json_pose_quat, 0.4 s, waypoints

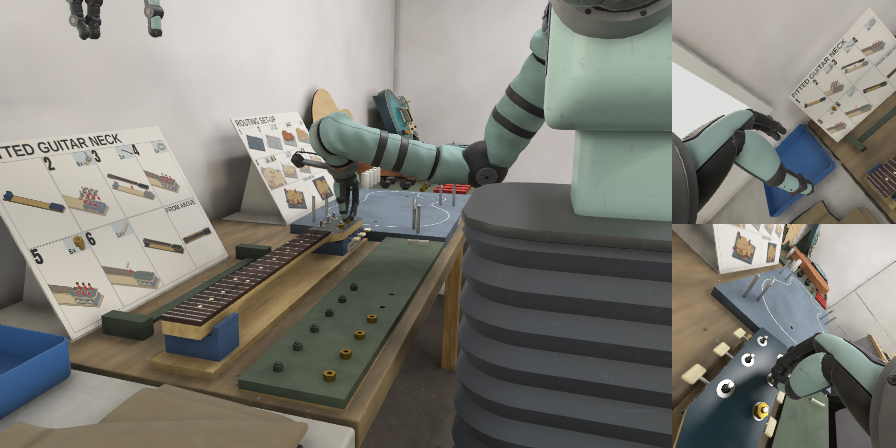R 442 -324 64, 1 0 -100, -8 -100 0, 0, tips 13 35 102, 20 44 104, 5 48 105. L 501 255 389, 0 0 -100, -100 0 0, 70, tips 12 2 105, 18 -80 105, 3 -81 105. Base. Camera 77 774 329, 32 -92 -24, -94 -33 0
{"right": {"position": [0.442, -0.324, 0.064], "rotation": [0.002, 0.999, -0.040, 0.007], "gripper": 0.000, "thumb": [0.013, 0.035, 0.102], "index": [0.020, 0.044, 0.104], "middle": [0.005, 0.048, 0.105]}, "left": {"position": [0.501, 0.255, 0.389], "rotation": [0.001, -0.706, 0.708, -0.002], "gripper": 0.070, "thumb": [0.012, 0.002, 0.105], "index": [0.018, -0.080, 0.105], "middle": [0.003, -0.081, 0.105]}, "base": [0.000, 0.000, 0.000]}

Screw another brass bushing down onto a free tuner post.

{"right": {"position": [0.440, -0.324, 0.060], "rotation": [0.000, 0.999, -0.037, 0.001], "gripper": 0.025, "thumb": [0.012, 0.018, 0.104], "index": [0.020, 0.057, 0.105], "middle": [0.005, 0.056, 0.105]}, "left": {"position": [0.501, 0.254, 0.389], "index": [0.017, -0.080, 0.105]}}
